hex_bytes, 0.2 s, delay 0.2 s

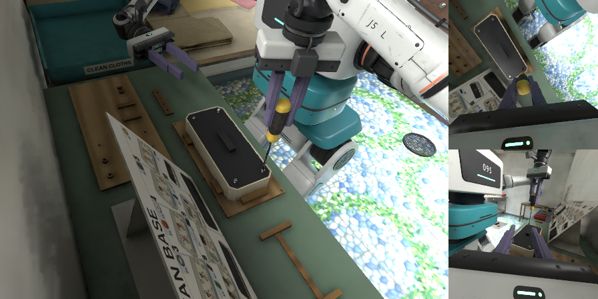R -59 439 669, 74 7 -67, -67 0 -74, 44. L 138 371 425, 0 100 -1, 100 0 9, 29. Base. Camera 583, 7 74 67, 100 -9 0

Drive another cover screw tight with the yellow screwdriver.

800800800800800800A868038027FA8077F49C5FF4800800800
